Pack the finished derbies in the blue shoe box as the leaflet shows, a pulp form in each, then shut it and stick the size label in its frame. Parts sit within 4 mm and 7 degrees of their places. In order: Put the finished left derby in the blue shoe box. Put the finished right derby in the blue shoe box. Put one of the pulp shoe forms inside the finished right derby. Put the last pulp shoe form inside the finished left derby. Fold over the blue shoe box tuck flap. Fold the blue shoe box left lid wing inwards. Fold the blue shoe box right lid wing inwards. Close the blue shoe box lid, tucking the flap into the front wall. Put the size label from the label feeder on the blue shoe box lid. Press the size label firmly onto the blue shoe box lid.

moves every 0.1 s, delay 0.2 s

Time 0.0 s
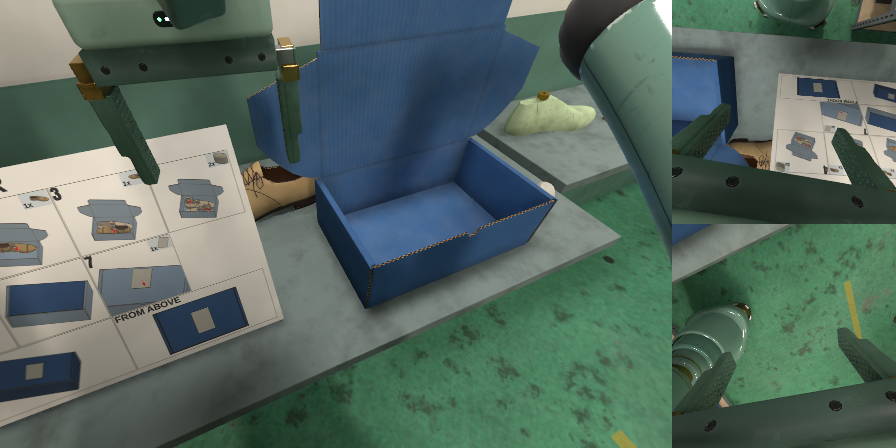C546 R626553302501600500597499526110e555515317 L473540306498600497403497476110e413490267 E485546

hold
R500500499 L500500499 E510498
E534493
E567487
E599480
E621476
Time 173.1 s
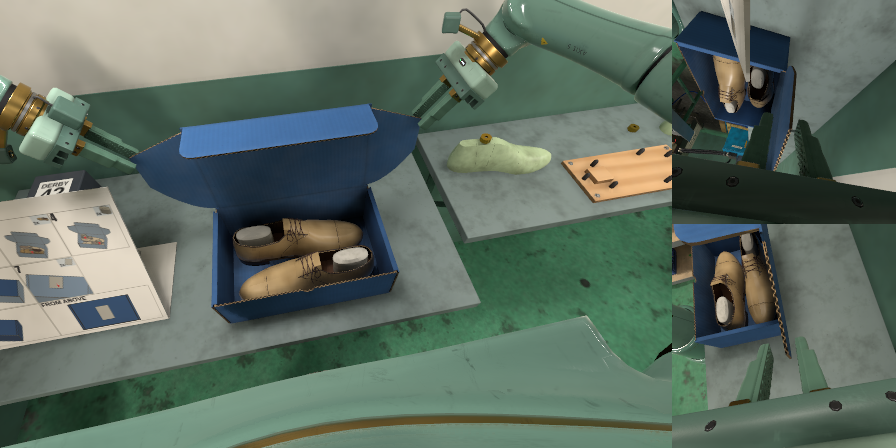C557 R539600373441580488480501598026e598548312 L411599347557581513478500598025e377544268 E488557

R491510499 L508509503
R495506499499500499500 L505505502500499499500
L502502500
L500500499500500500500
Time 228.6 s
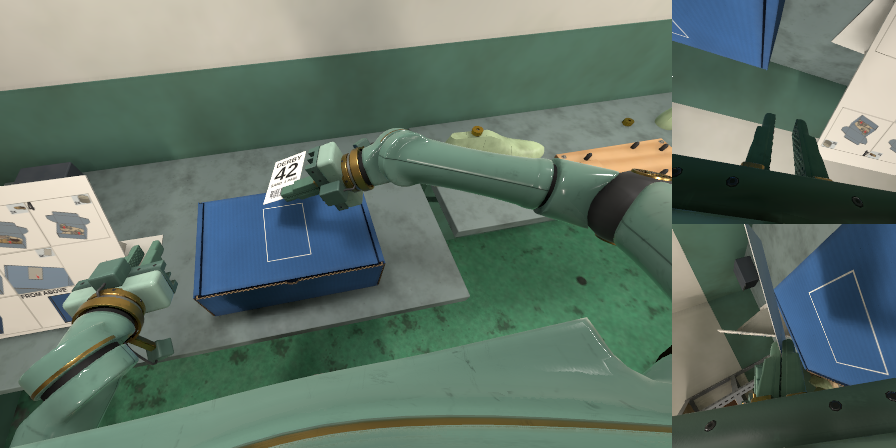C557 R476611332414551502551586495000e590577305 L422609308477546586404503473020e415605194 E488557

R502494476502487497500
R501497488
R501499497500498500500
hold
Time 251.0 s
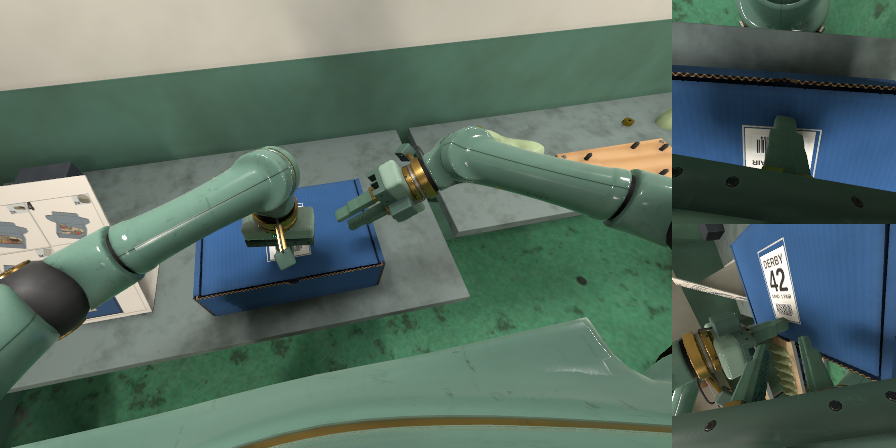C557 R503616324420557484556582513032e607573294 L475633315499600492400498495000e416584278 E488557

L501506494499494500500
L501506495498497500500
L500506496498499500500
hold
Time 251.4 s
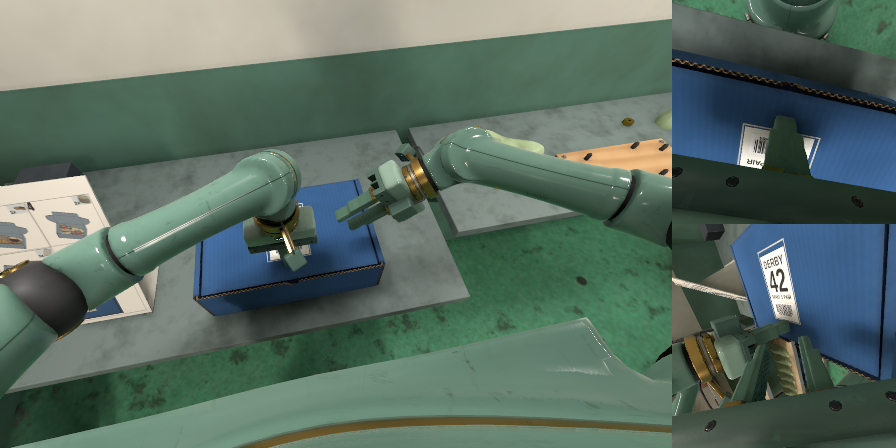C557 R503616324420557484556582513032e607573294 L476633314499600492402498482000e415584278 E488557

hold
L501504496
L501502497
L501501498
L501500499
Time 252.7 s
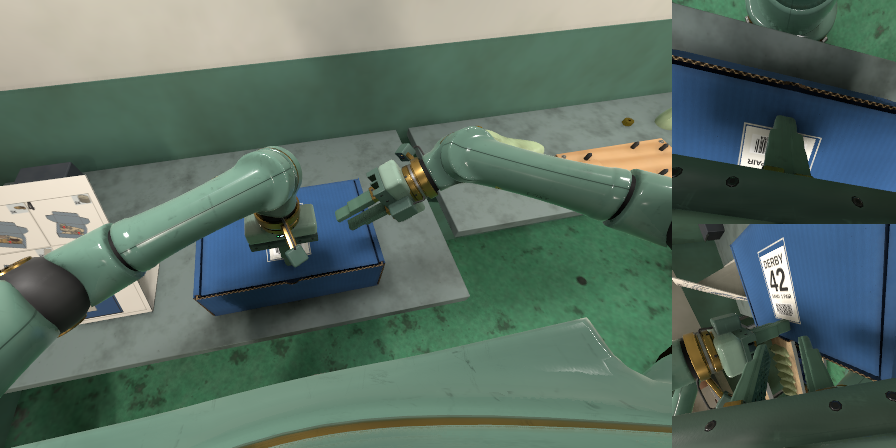C557 R503616324420557484556582513032e607573295 L476633314500600490402498482000e416584279 E488557

hold
hold
L500500500
L500500499
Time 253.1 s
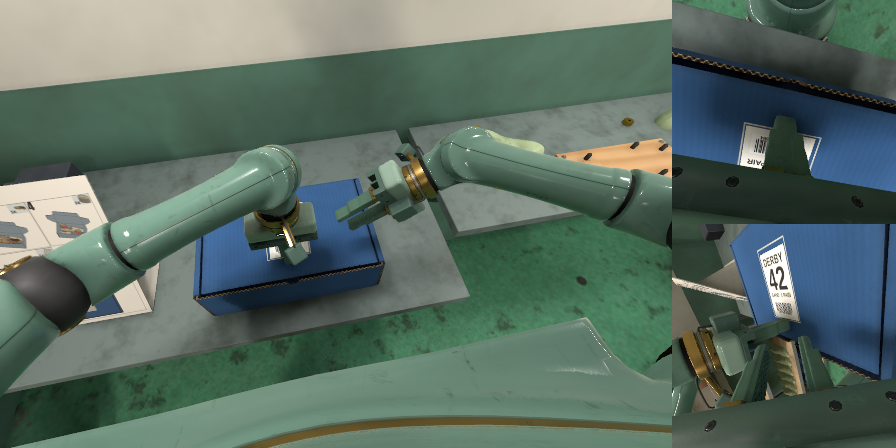C557 R503616324420557484556582513032e607573295 L476633315500599490402498482000e416583279 E488557

R500500500 L500501498
L500501497
L500501497
L500501497
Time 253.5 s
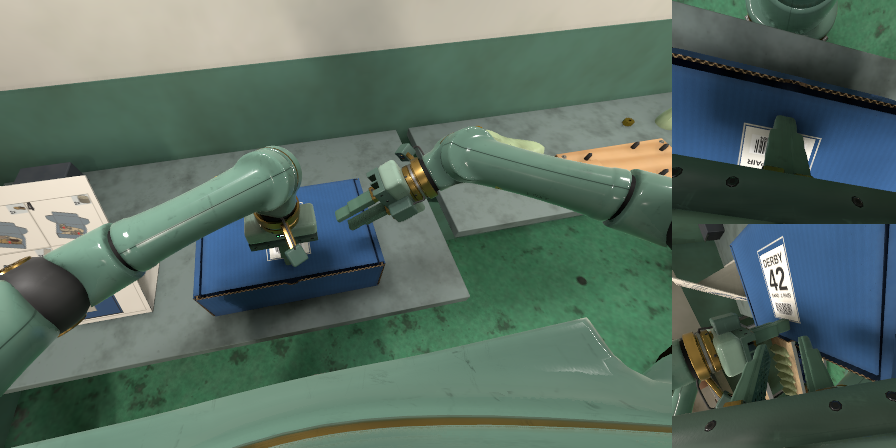C557 R503616324420557484556582513032e607573294 L476633314499600491402498482000e416584279 E488557

L500501497
L500501497
hold
hold
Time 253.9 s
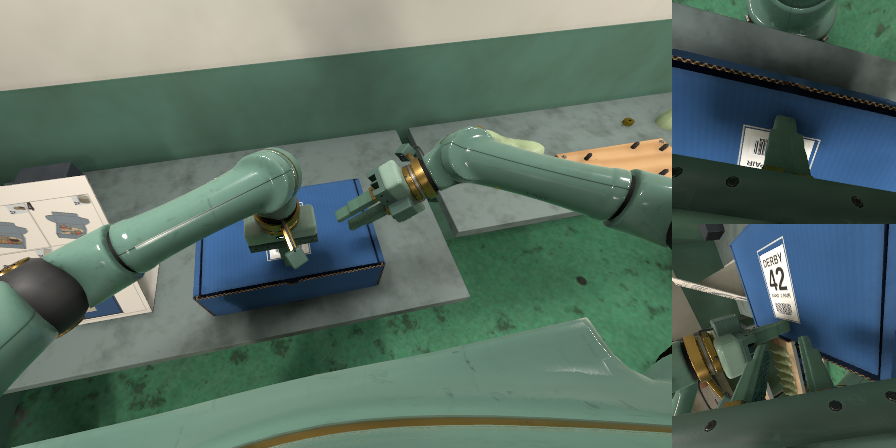C557 R503616324420557484556582512032e607573294 L476633314499600491402498482000e416584279 E488557

hold
L500498499499500500507
L500495500500500500520
L500493506502500500500
L499494512503500501516
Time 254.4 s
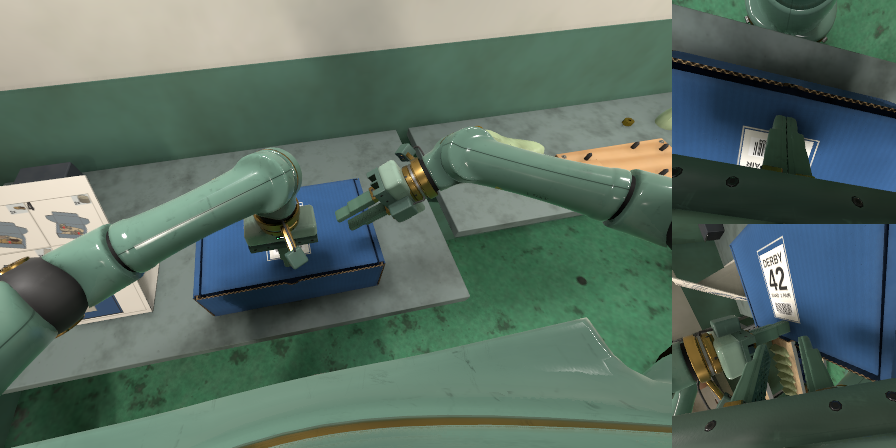C557 R503616324420557484556582513032e607573294 L476633314499600490402498482000e416584279 E488557

L498496517504500501500e505500502
L498499518505500501500
L498503512
L499505507
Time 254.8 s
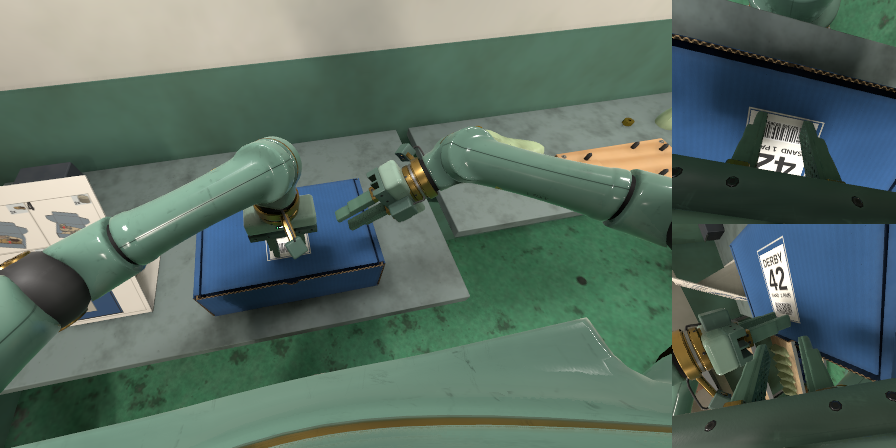C557 R503616324420557484556582513032e607573294 L475630319498600495402498482036e416582280 E488557

L499506503
L500506500
L500504500
hold
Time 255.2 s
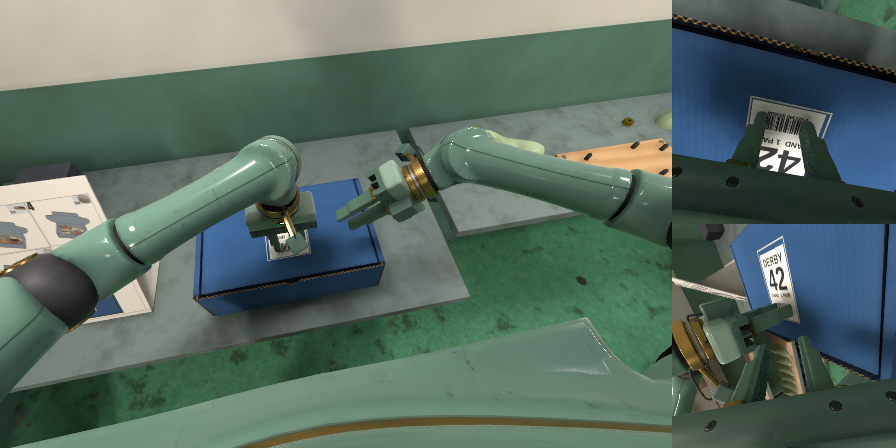C557 R503616324420557484556582513032e607573294 L475632322498600497402497482036e418583280 E488557

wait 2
L499499500
L499495501
L498492507
L497493514
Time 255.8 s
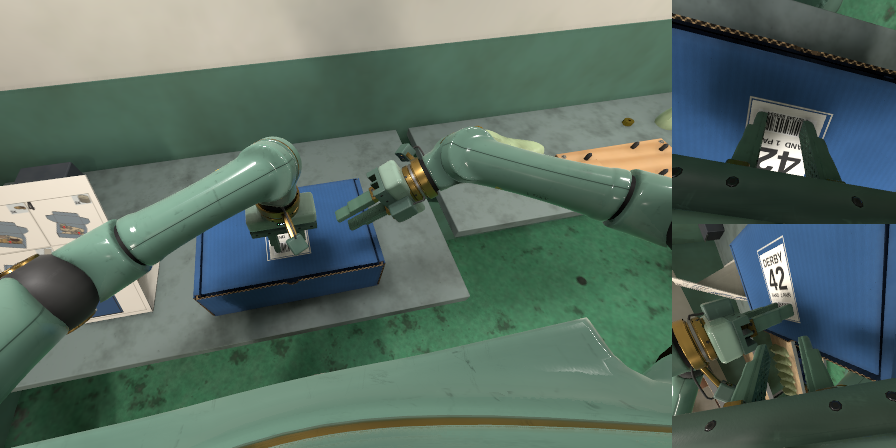C557 R503616324420557484556582513032e607573295 L475633322498600497402497482036e418584280 E488557

L496497519
L496500520
L498503514
L499504507
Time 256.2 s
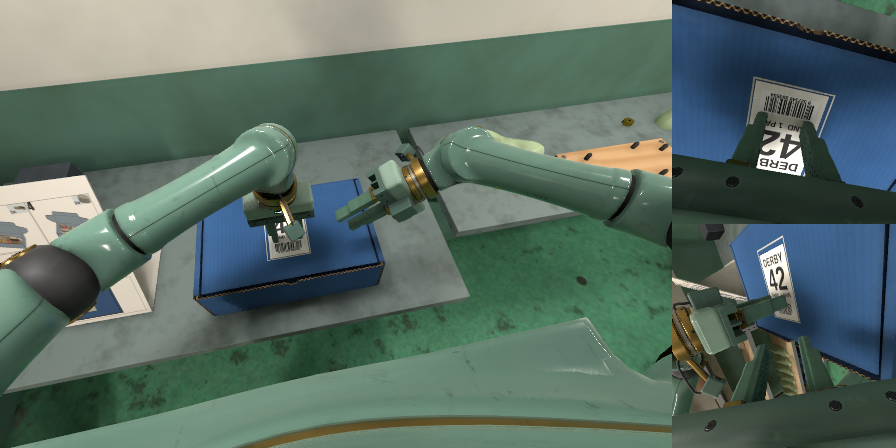C557 R503616324420557484556582513032e607573294 L474631327498600497402497482036e419581282 E488557

L499505501
L500505499
L500504499
L500503500
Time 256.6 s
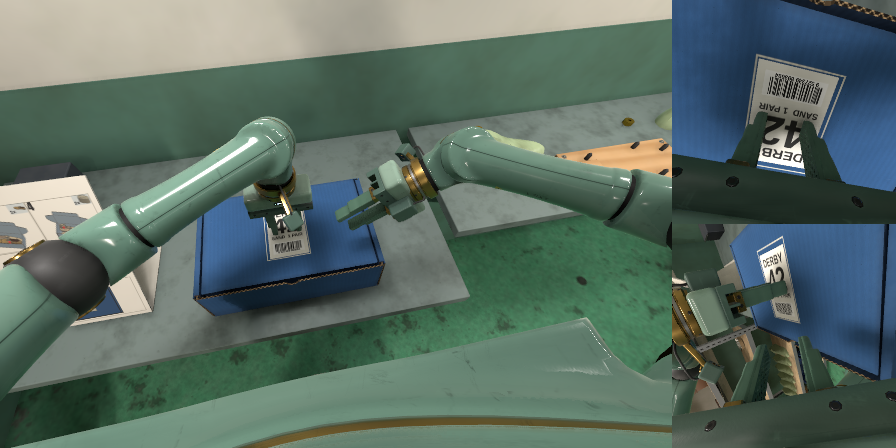C557 R503616324420557484556582513032e607573294 L473632331498600497402497482036e421581283 E488557

hold
hold
L500499500
L500496501
L499493507
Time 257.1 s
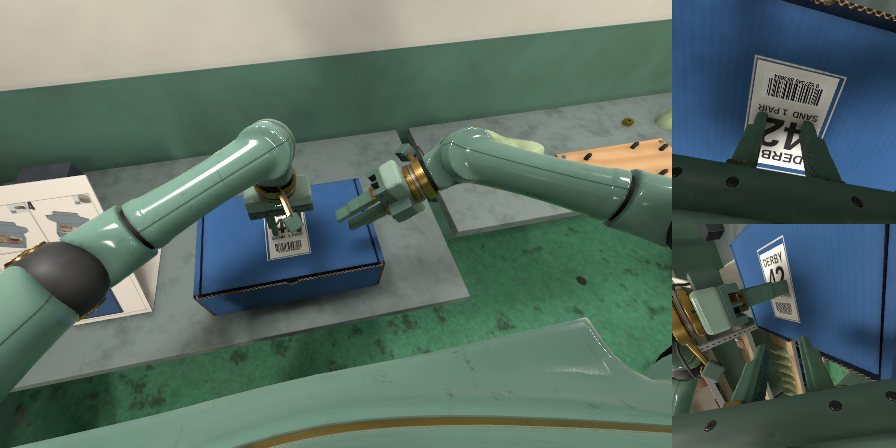C557 R503616324420557484556582513032e607573295 L473633332498600497402498482036e421581283 E488557

L497493514
L496496519
L496500520
L497503514
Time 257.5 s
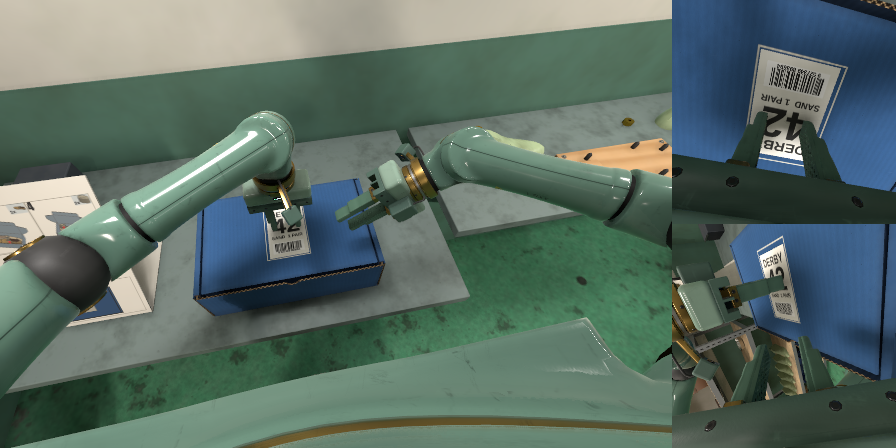C557 R503616324420557484556582513032e607573295 L472631334498600497402497482036e422579284 E488557

L498504507
L500505502
L500505500
L500504499
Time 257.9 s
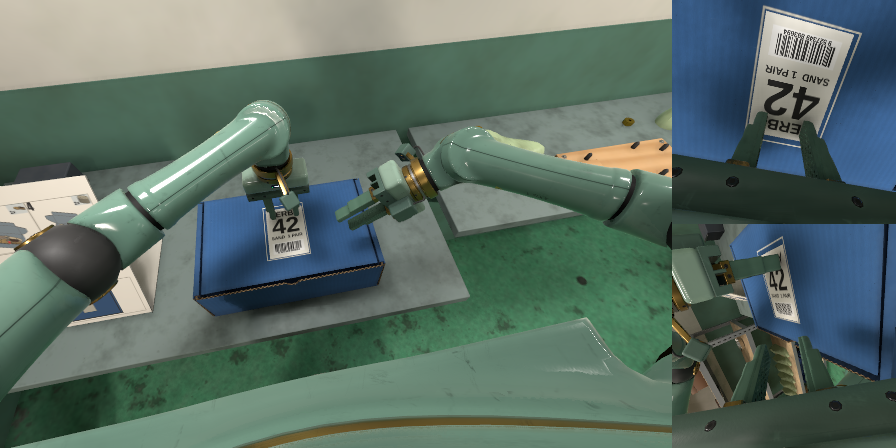C557 R503616324420557484556582512032e607573294 L471632340498600497402497482036e425578286 E488557

L500504499
hold
hold
hold
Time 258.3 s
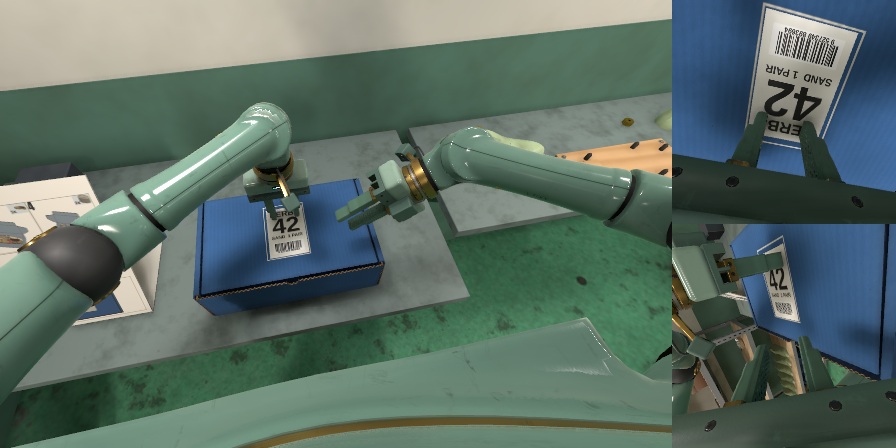C557 R503616324420557484556582513032e607573295 L471633341498600497402498482036e426578286 E488557

L500500499
L500497501
L498495507501500500500
L497494514503500500500
L496496518504500501500
L496499518504500501500
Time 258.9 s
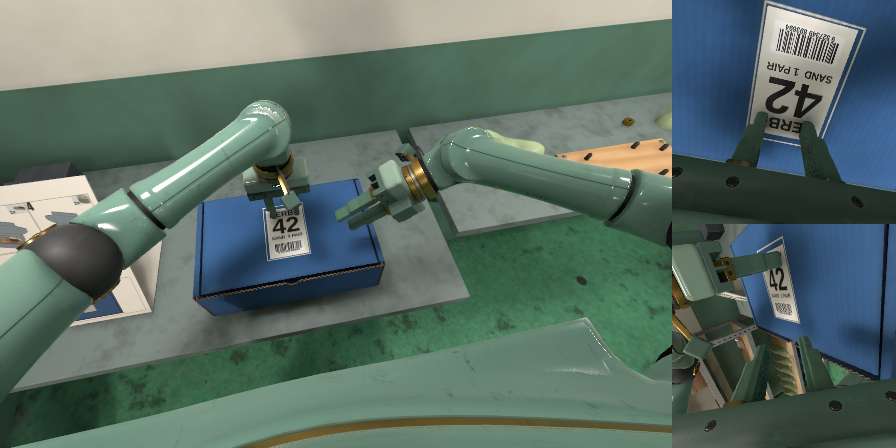C557 R503616324420557484556582512032e607573294 L471632342498600498402497482036e426578286 E488557

L497501513504500501500
L498503508
L499504503
L500504500
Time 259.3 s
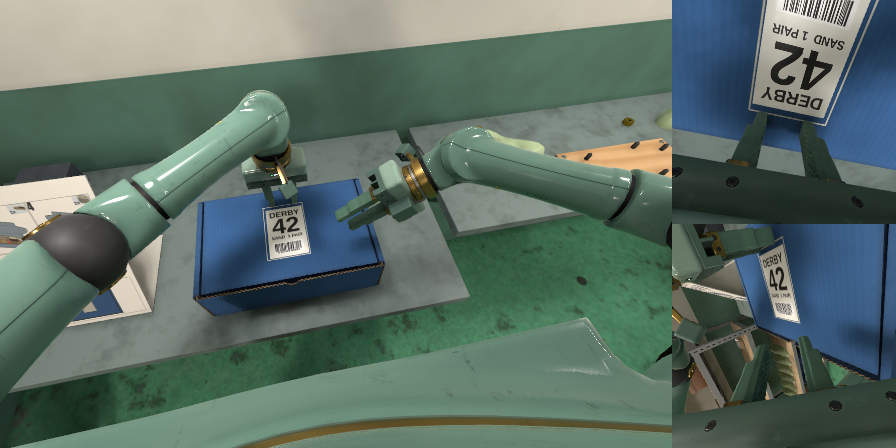C557 R503616324420557484556582512032e607573294 L469631349497600503402497482036e428576288 E488557

L501502498
L501502497
L501502495
L501502494
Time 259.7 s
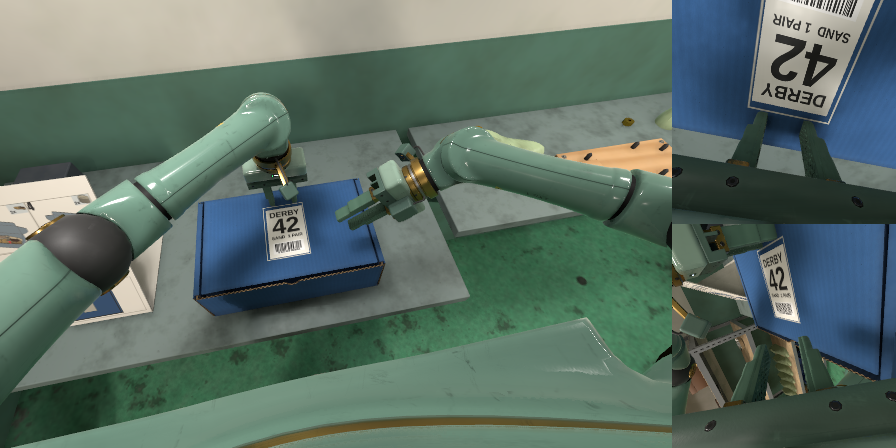C557 R503616324420557484556582513032e607573294 L469632350497600504402497482036e429576288 E488557

L501502494
L501502495
L501502495
L501502495
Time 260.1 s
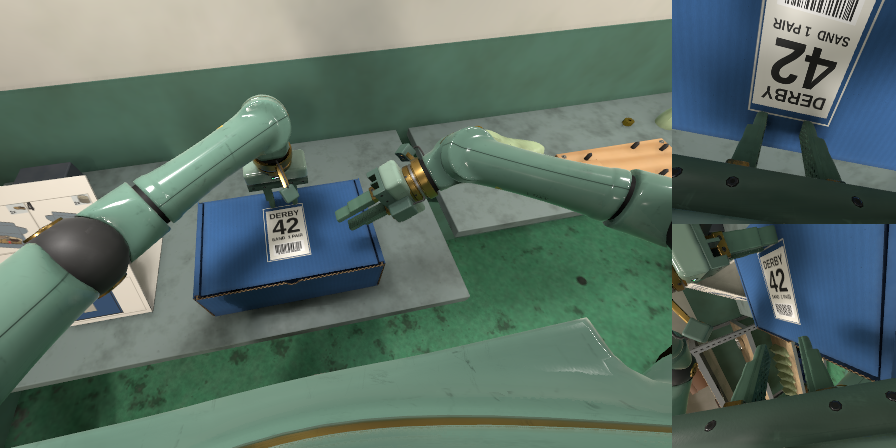C557 R503616324420557484556582512032e607573294 L470632348497600504402497482036e428577287 E488557

hold
L500502497
hold
hold
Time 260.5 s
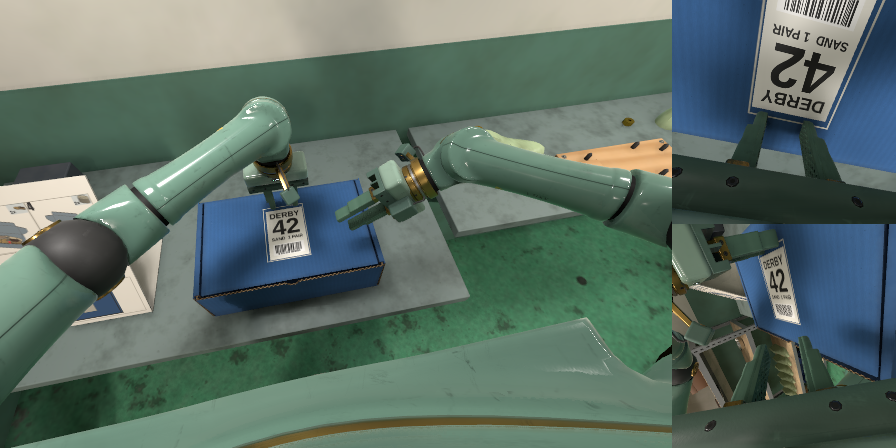C557 R503616324420557484556582512032e607573294 L470632348497600504402497482036e427577287 E488557

R503498499500502500503 L500500499
R506495499500504500509 L499497500500500500504
R510493499500505500500 L498490499501500500500
R513492498500506500505 L496482496502500500508
R514491498500507500500 L492476491503500501500
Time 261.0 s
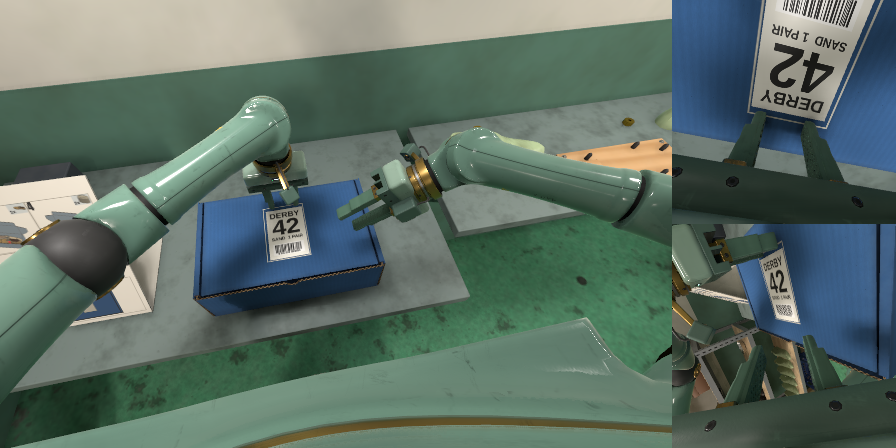C557 R505615324419557487556582510041e608572293 L470632347497600504402497482040e427577287 E488557

R514491498500507500506 L489474486504500501505
R514490499500506501500 L484476480505500501500
R514491499499506501505 L480481476506500501505
R514491498499507500500 L479484474506500501500e467503483
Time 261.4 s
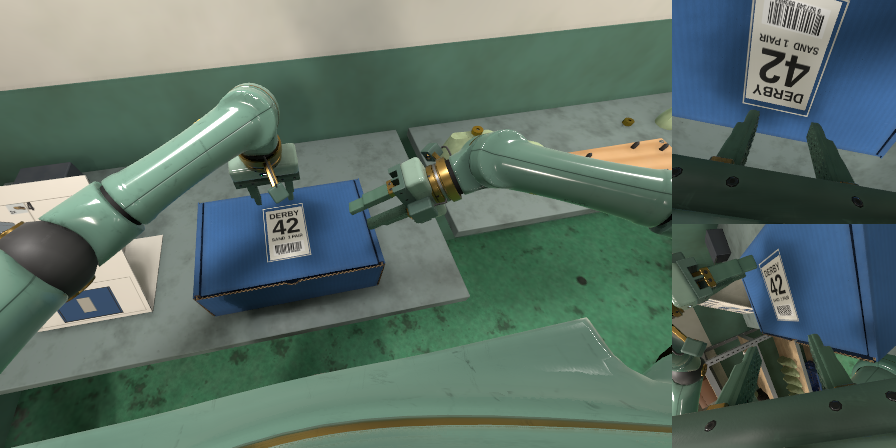C557 R511612323418557495557582505052e615567289 L466622343496599510402498482053e420576286 E488557

R514490498500507500506 L478484474506500502506
R514490498500507500500 L478484474506500502500
R514491498500506500505 L478485474506500502505
R514492499500506500500 L478485474506500502500
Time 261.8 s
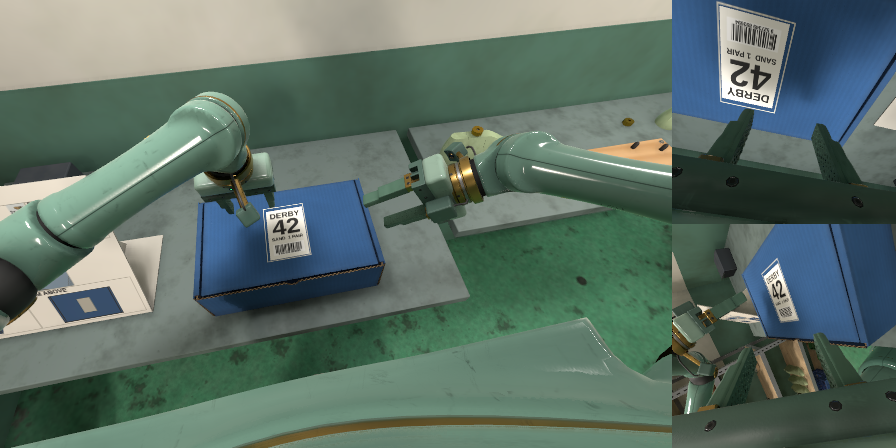C557 R516608323418557502557582499063e621562284 L458616334494598519402498482064e405576279 E488557

R514492499500507500506 L478484474506500501506
R514491499500507500500 L479484473506500501500
R514491499500507500504 L479484473506499502504
R513492498500506500500 L481485476506500502500
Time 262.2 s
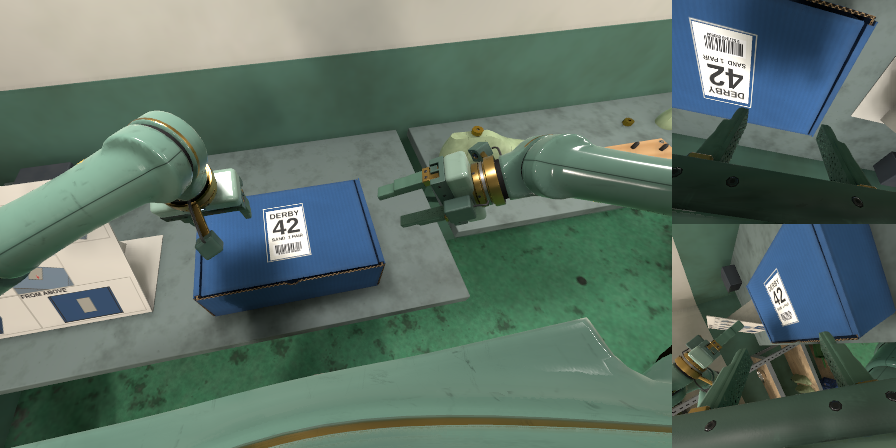C557 R523604322418557511556582493074e626556279 L448608322492595530402498482075e392574272 E488557

R511493498500505500500 L483488480505500501500
R508495499500504500500 L487491485503500501500e487497485
R506496500 L491494490502500501500
R503498500500501500500 L495497495
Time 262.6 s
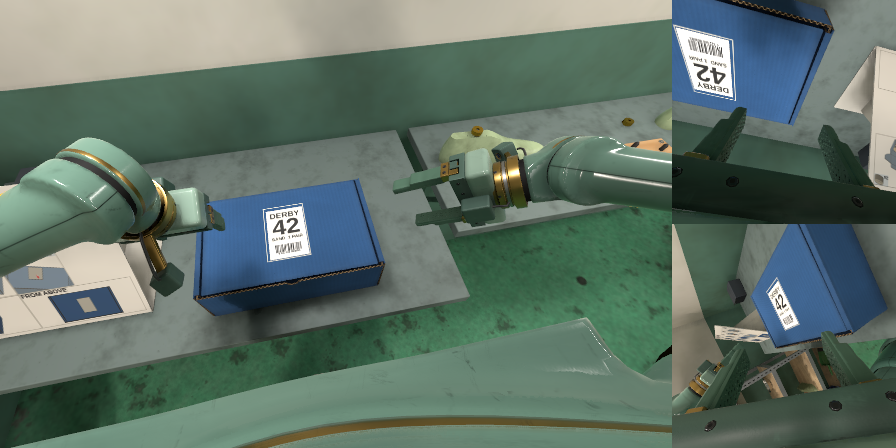C557 R528601322420557518556582488078e629549275 L441602312491592538402498481079e382570263 E488557

R501500500500501500505 L498499498500499500505
R500500500
R500499500500500501497 L501500499500500500500
L501500500500500500497
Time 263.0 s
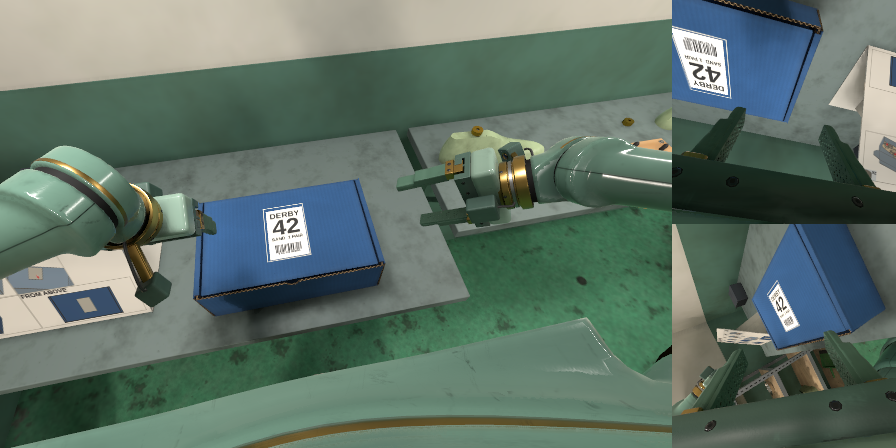C557 R529601321420557519555582487083e630547273 L439601310490592539402498480084e380570260 E488557

R500500500500500500500 L500500500
hold
hold
hold
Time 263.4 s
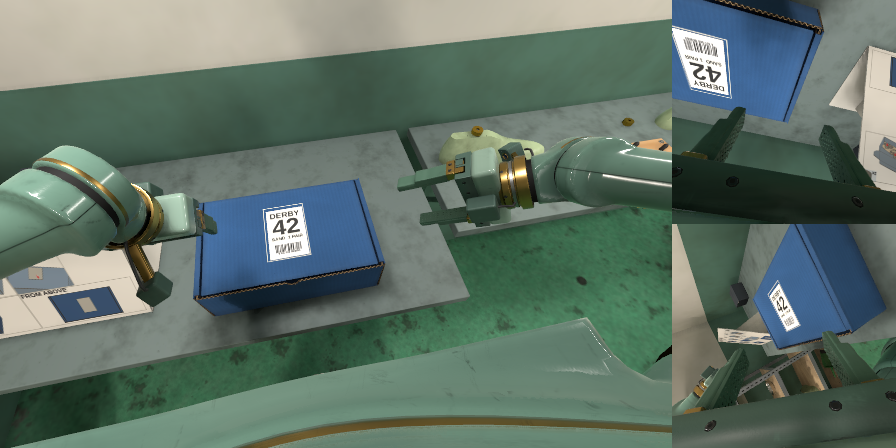C557 R529600322420557519555582487080e630547273 L439601310490592539402498480081e380570260 E488557

hold
hold
hold
hold
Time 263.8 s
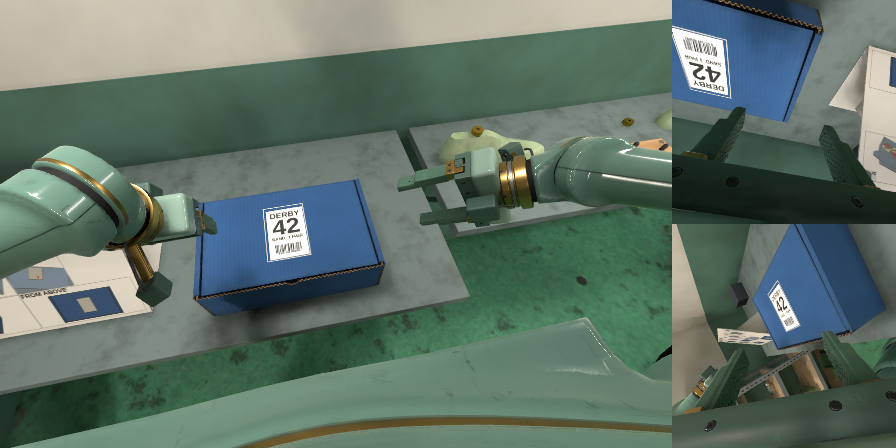C557 R529600322420557519555582487080e630547273 L439601310490592539402498480081e380570260 E488557

hold
hold
hold
